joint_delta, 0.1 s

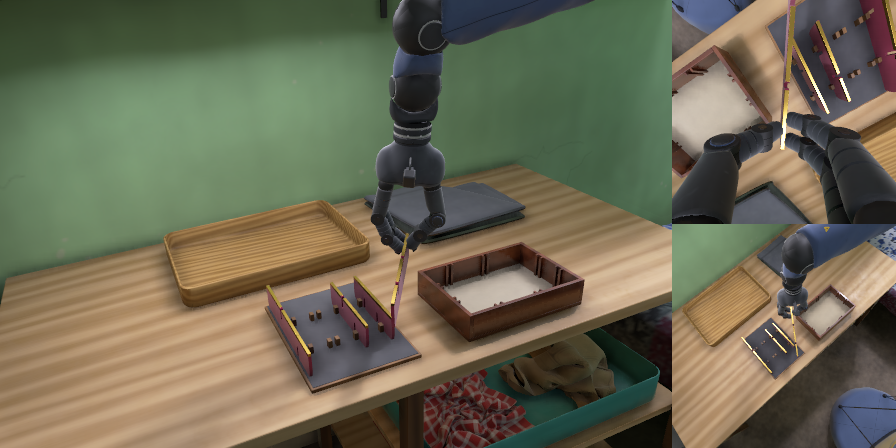R joints 107 6 -109 94 -69 13 113, 746 156 129, 3 5 -100, 43 90 6, 0, tips 0 -12 176, 15 10 178, -15 10 178. Torso joints 625. Camera -89 454 579, 89 -19 -43, -23 -97 -6

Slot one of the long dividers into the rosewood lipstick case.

R498561506565486477639500t500517492i500485493m500487494
